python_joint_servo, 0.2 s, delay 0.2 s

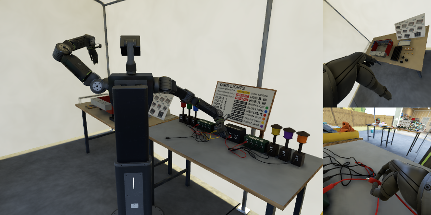R joints 63 35 131 54 38 60 -23, 122 -696 895, -31 -48 -82, -85 53 0, 2, tips 14 26 91, 16 46 92, 6 37 55, -9 35 49, -18 34 45. L joints -8 131 35 98 116 -70 30, 480 304 1427, 0 0 -100, -100 0 0, 81, tips 13 10 103, 18 -89 104, 3 -90 105, -11 -90 102, -24 -88 86. Torso joints 854. Base. Camera -1325 -78 1570, 96 -8 -28, -8 -100 0
right.servo_j([1.094, 0.616, 2.280, 0.948, 0.659, 1.047, -0.405])
right.gripper.move(0.002)
right.move_thumb(0.014, 0.026, 0.091)
right.move_index(0.016, 0.046, 0.092)
right.move_middle(0.006, 0.037, 0.055)
right.move_ring(-0.009, 0.035, 0.049)
right.move_little(-0.018, 0.034, 0.045)
left.servo_j([-0.144, 2.279, 0.602, 1.703, 2.030, -1.223, 0.519])
left.gripper.move(0.081)
left.move_thumb(0.013, 0.010, 0.103)
left.move_index(0.018, -0.089, 0.104)
left.move_middle(0.003, -0.090, 0.105)
left.move_ring(-0.011, -0.090, 0.102)
left.move_little(-0.024, -0.088, 0.086)
torso.move(0.854)
base.move(0.000, 0.000, 0.000)

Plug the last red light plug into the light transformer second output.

right.servo_j([1.079, 0.639, 2.287, 0.937, 0.662, 1.038, -0.419])
right.gripper.move(0.000)
right.move_thumb(0.015, 0.031, 0.089)
right.move_index(0.017, 0.042, 0.089)
right.move_little(-0.017, 0.034, 0.044)
